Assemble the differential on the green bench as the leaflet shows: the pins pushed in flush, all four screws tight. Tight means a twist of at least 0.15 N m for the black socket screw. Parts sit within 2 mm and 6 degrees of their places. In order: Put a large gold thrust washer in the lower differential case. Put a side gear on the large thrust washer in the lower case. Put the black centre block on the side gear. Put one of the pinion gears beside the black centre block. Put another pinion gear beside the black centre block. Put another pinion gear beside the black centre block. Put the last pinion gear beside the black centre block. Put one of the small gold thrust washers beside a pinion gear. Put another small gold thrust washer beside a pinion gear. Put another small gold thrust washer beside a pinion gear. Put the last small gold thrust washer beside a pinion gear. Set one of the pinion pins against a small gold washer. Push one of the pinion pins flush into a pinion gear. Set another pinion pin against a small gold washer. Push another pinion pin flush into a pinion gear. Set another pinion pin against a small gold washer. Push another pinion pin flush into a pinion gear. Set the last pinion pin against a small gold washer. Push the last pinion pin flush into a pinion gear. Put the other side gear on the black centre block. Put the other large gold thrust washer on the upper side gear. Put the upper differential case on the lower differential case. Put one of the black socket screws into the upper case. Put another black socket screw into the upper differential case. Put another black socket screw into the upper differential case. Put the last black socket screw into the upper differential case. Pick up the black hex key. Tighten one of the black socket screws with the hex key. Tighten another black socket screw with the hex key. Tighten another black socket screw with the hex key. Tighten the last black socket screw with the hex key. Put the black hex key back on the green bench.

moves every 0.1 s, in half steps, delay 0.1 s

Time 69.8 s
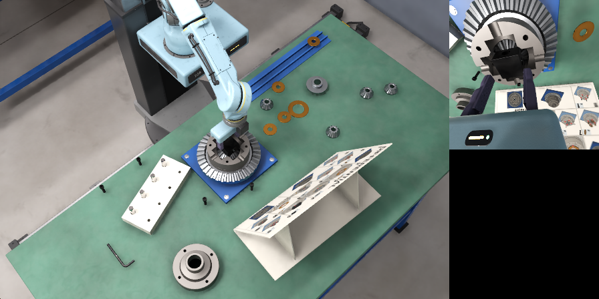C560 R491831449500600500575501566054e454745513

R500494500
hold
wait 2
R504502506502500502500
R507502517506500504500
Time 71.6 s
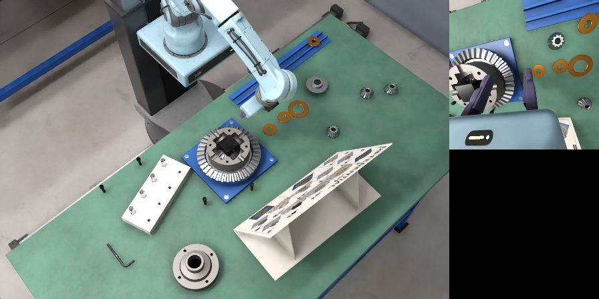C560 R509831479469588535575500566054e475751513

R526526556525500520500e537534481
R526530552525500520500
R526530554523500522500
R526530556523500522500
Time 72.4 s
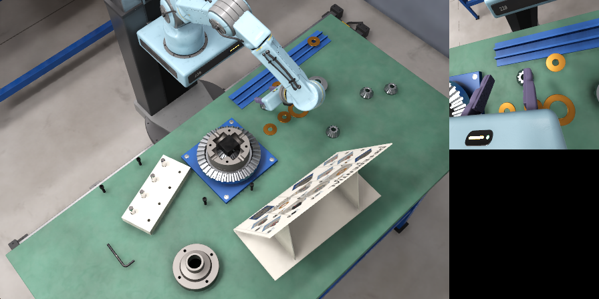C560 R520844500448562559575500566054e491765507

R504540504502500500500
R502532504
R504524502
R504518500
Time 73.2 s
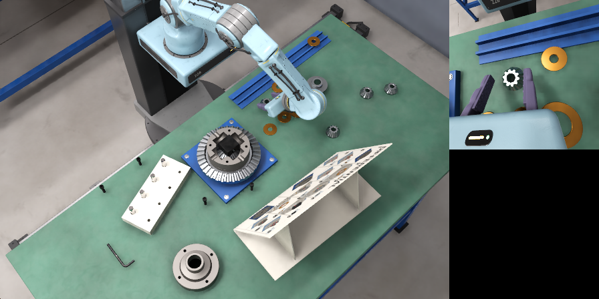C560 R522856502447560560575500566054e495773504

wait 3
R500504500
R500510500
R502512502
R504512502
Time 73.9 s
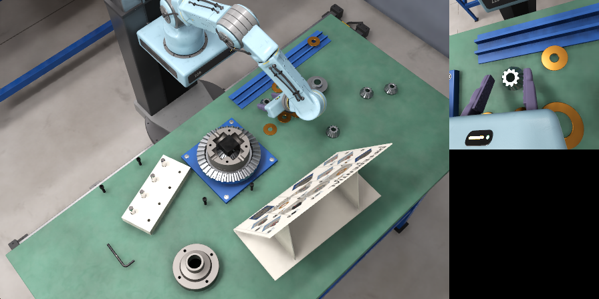C560 R522857502447560560575500566054e495773504

R502510502
R502510500
R500508500
R500506500
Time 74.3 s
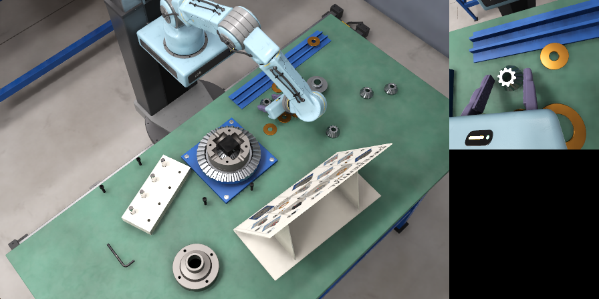C560 R522859503447560560575500566054e496775503

hold
R500502500
R500504500
R500504500
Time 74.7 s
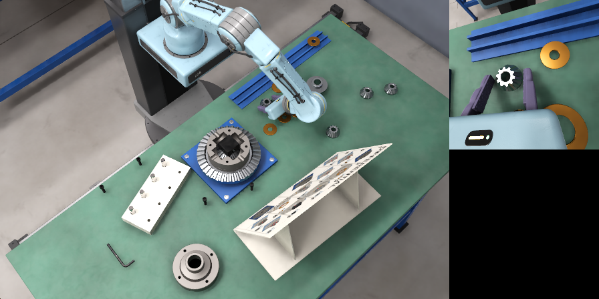C560 R522860503447560560575500566054e496776503

hold
R500502500
hold
R500502500
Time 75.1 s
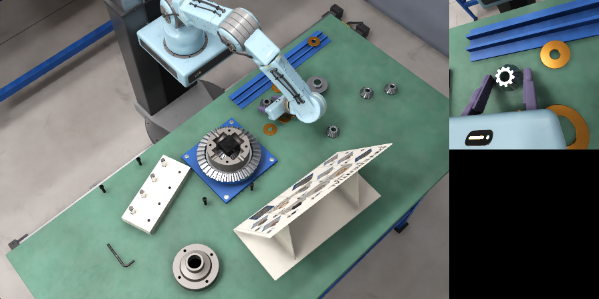C560 R522861503447560560575500566054e496776503

R500502500
R500504500
R500500500
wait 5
R500500500500500500495
hold
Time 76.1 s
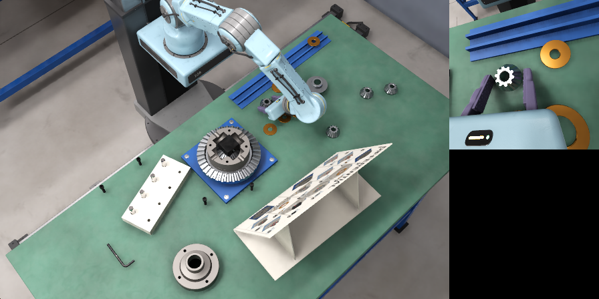C560 R522861503447560560575500566053e496776503

hold
hold
R500500500500500500495
hold
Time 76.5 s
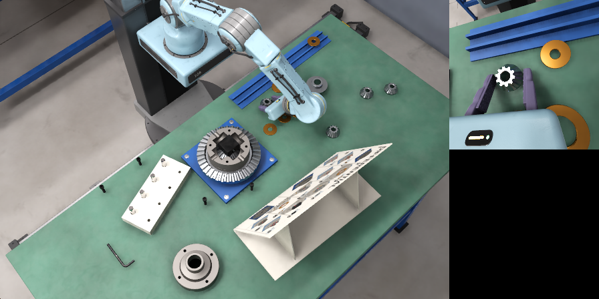C560 R522861502447560560575500566044e496776503

R502500500500500500493
hold
hold
R500500500500500500490
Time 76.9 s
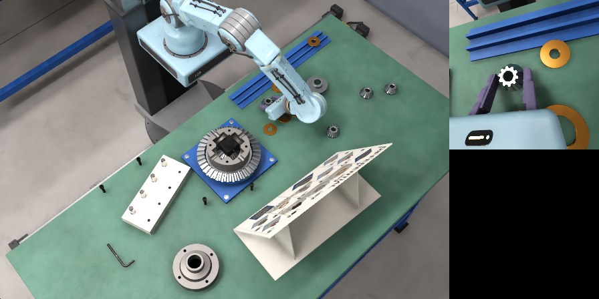C560 R522861502447560560575500566044e497776503

hold
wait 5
R500496500
R498490500
R498484500
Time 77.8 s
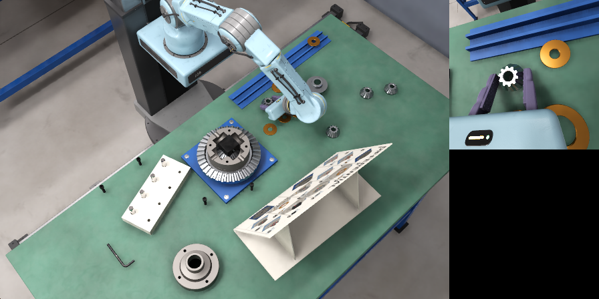C560 R522861502447560560575500566044e496776503

R498480500
R500480500
R500482500
R500486500
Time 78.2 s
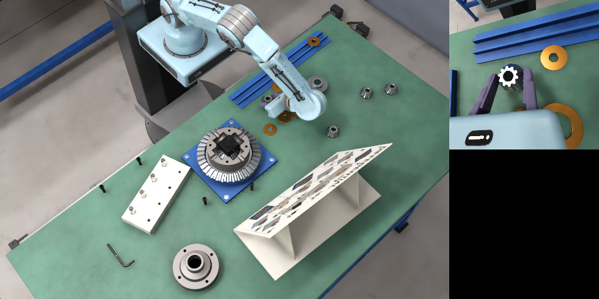C560 R522857502447560560575500566044e495773504

R500490500
R500494500
hold
hold
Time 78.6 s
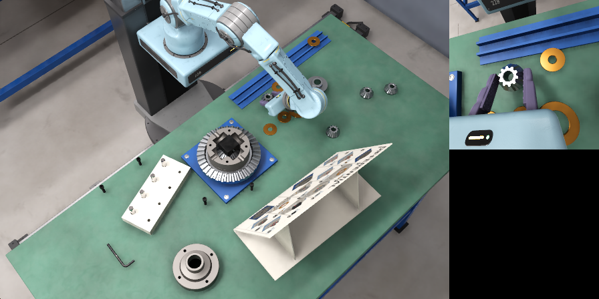C560 R522854502447560560575500566044e495772505

hold
R498498496498500498500
R498494494496500498500
R499486492494500496500
R499482488490500493500
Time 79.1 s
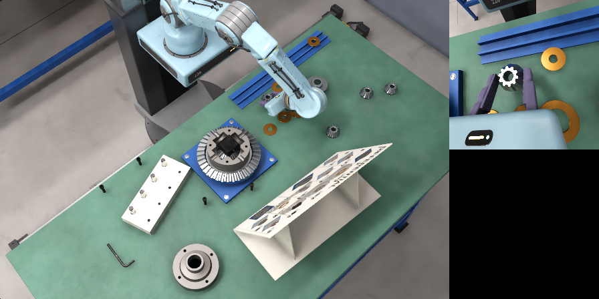C560 R522854502448562559575500566044e494770505

R497478486489500491500
R497476484489500489500
R497472480487500487500
R496468476483500487500
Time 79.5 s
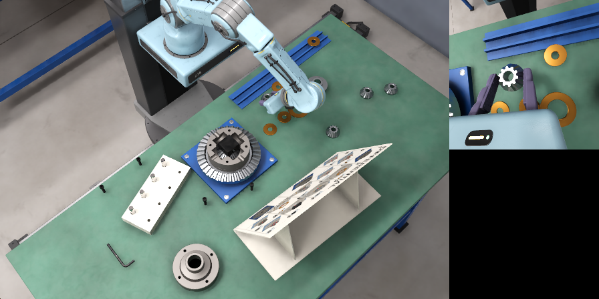C560 R521849498453571553575500566044e490763508

R494464474481500485500
R492462473481500483500
R490464473481500483500
R490464471481500483500
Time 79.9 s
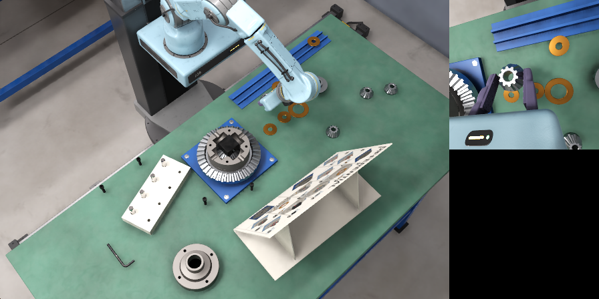C560 R520842493461581544575500566044e484756512

R490468469481500483500
R488472467479500483500
R488478467479500483500
R486482467479500483500
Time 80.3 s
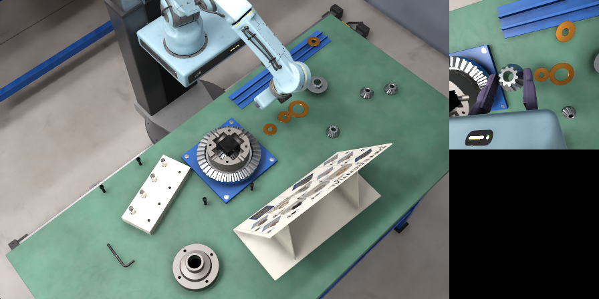C560 R517835485475592529575500566044e475747518

R487486463481500483500
R485488463481500485500
R485490461479502483500
R483490461479500483500
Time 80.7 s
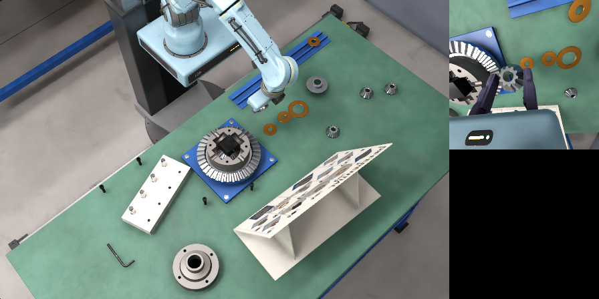C560 R514832477487598514575500566044e469742521

R483490461481500483500
R483490463481500483500
R480488465479500483500
R482488465479500483500
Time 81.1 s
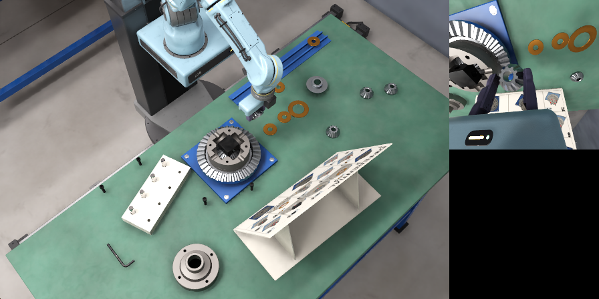C560 R510830469501600499575500566044e462739524

R483490463481500483500
R483490461481500483500
R483490461481502483500
R483490463479502483500
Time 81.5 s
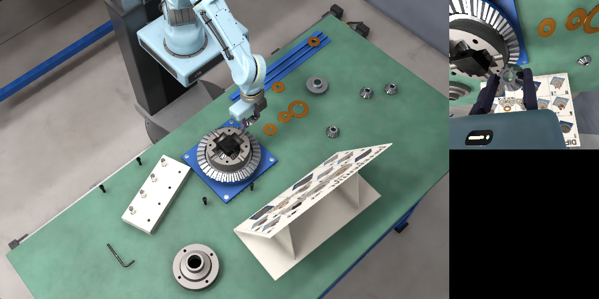C560 R506828460514598484575500566044e456737526

R483488463479500483500
R485484463479500483500e466498500
R484486465481500485500
R482488465481500485500
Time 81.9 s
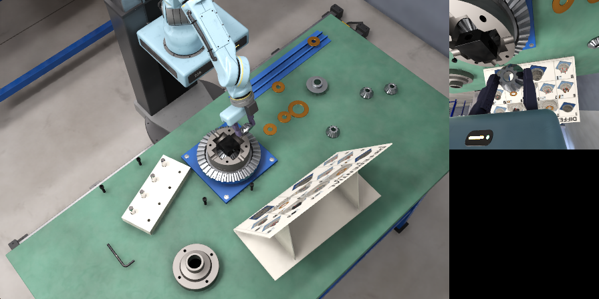C560 R503825453525592471575500566044e451736526

R482498465483500483500
R482512467485500485500
R484522473489500489500
R487526481490500493500
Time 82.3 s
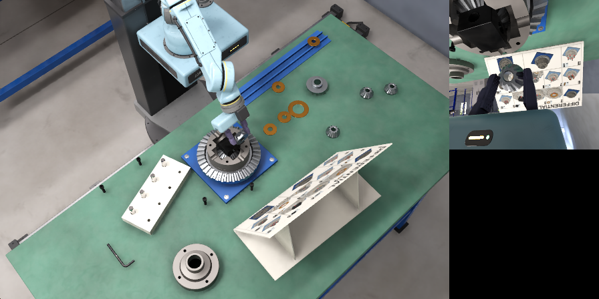C560 R499826444536584459575500566044e443739522

R489524485494500496500
R491522485496500496500
R493518487496500496500
R496512494
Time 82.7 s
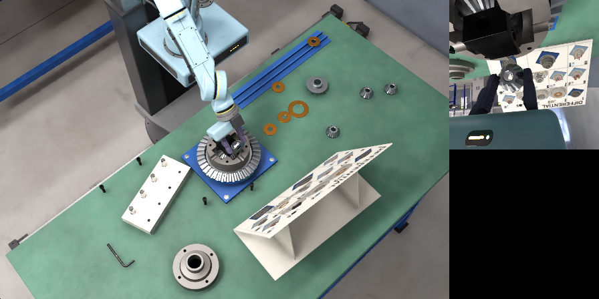C560 R497831441539581456575500566044e441741519

R498504498
hold
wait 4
R502500502
R502502504
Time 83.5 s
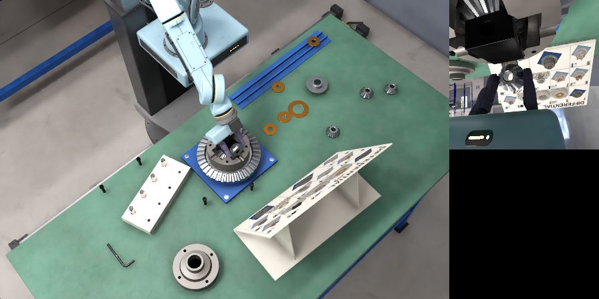C560 R496833440540580455575500566044e440742517

R502504504
R502504502
R500504502
R500506502
